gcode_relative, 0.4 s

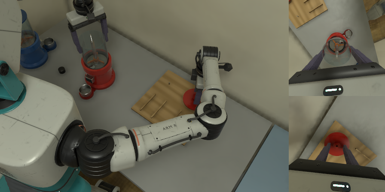R 552 -403 46, 0 0 -100, -97 -22 0, 54. L 514 54 226, 0 0 -100, -82 57 0, 108. Base. Camera -126 -434 996, 52 21 -83, 37 -93 0

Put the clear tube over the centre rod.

T1 G91 G1 X0.6 Y-0.3 Z-11.8
T2 G91 G1 X0.0 Y0.0 Z0.0 A0.0 B0.0 C0.0 S97.7
